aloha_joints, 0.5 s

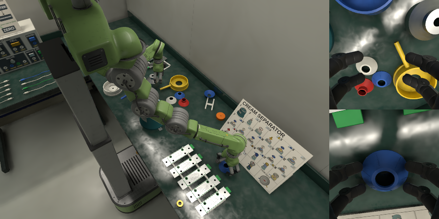R joints 44 14 26 35 153 90 29, 416 -522 793, 0 0 -100, 16 99 0, 57, tips 19 -37 137, 18 36 136, -18 36 136, -18 -36 136. L joints -4 -19 42 86 127 138 1, 423 175 930, 0 0 -100, 64 77 0, 57, tips 18 36 137, 18 -37 137, -18 -37 137, -18 37 137. Torso joints 837. Base. Camera -136 -773 1919, 34 54 -77, 83 -55 -2
[-0.063, -0.338, 0.729, 1.493, 2.220, 2.415, 0.022, 0.45, 0.018, 0.036, 0.137, 0.018, -0.037, 0.137, -0.018, -0.037, 0.137, -0.018, 0.037, 0.137, 0.770, 0.253, 0.459, 0.609, 2.678, 1.574, 0.500, 0.45, 0.019, -0.037, 0.137, 0.018, 0.036, 0.136, -0.018, 0.036, 0.136, -0.018, -0.036, 0.136, 0.837, 0.000, 0.000, 0.000]

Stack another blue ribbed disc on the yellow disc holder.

[-0.063, -0.338, 0.729, 1.492, 2.220, 2.415, 0.023, 0.45, 0.018, 0.037, 0.137, 0.018, -0.037, 0.137, -0.018, -0.037, 0.136, -0.018, 0.037, 0.137, 0.768, 0.273, 0.427, 0.594, 2.691, 1.538, 0.515, 0.33, 0.019, -0.031, 0.135, 0.018, 0.027, 0.134, -0.018, 0.027, 0.135, -0.018, -0.027, 0.134, 0.837, 0.000, 0.000, 0.000]
